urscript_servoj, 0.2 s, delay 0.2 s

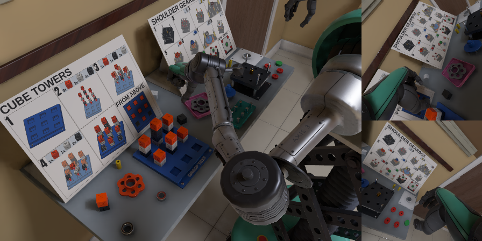R joints 92 74 -89 137 -127 65 -121, 431 -172 1034, 9 2 -100, 97 22 10, 40, tips 15 19 124, 21 74 125, 4 74 125, -12 75 122, -27 77 109. L joints -25 66 17 131 42 -53 14, 428 329 943, 20 17 -97, -93 34 -13, 25, tips 15 -19 125, 15 -75 126, 7 -44 74, -10 -40 66, -22 -39 59. Torso joints 302. Camera -134 738 1519, 57 -41 -71, -58 -82 1
servoj([1.6011, 1.2829, -1.5501, 2.3886, -2.2080, 1.1267, -2.1192]) # right
rq_move(149) # right
set_thumb([0.015, 0.019, 0.124]) # right
set_index([0.021, 0.074, 0.125]) # right
set_middle([0.004, 0.074, 0.125]) # right
set_ring([-0.012, 0.075, 0.122]) # right
set_little([-0.027, 0.077, 0.109]) # right
servoj([-0.4306, 1.1451, 0.2952, 2.2902, 0.7412, -0.9239, 0.2462]) # left
rq_move(189) # left
set_thumb([0.015, -0.019, 0.125]) # left
set_index([0.015, -0.075, 0.126]) # left
set_middle([0.007, -0.044, 0.074]) # left
set_ring([-0.010, -0.040, 0.066]) # left
set_little([-0.022, -0.039, 0.059]) # left
set_torso([0.302])

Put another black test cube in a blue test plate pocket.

servoj([1.6011, 1.2839, -1.5499, 2.3888, -2.2072, 1.1257, -2.1197]) # right
rq_move(148) # right
set_index([0.021, 0.075, 0.125]) # right
servoj([-0.2093, 0.9697, -0.0745, 2.2074, 0.3119, -1.0323, 0.5866]) # left
set_index([0.015, -0.074, 0.126]) # left
set_little([-0.021, -0.039, 0.059]) # left
